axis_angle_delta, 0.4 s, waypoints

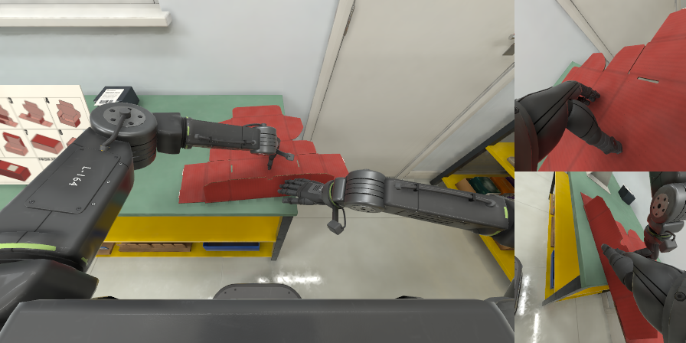R 356 -135 802, -3 -4 -100, 66 75 -5, 25, tips 47 87 63, 23 121 81, 3 129 86, -15 124 79, -33 103 71. L 570 -58 773, 2 0 -100, -95 30 -2, 81, tips 13 8 103, 18 -89 104, 4 -91 105, -11 -90 102, -24 -88 86. Base. Head 0 54. Camera 124 -1 1307, 58 0 -81, 0 -100 0

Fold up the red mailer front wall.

right position: 0.7 0.2 0.4; rotation: -0.67 0.67 -0.33 3.6; gripper: 2.6; thumb: 0.0 0.0 -0.1; index: 0.0 0.0 0.0; middle: 0.0 0.0 0.0; ring: -0.3 -0.5 0.5
left position: -0.2 0.0 -0.7; rotation: 0.23 0.97 0.05 1.1; gripper: 7.1; thumb: 0.0 -0.2 0.0; middle: 0.0 1.5 0.2
base: 0.0 0.0 0.0
head: -0.1 0.0
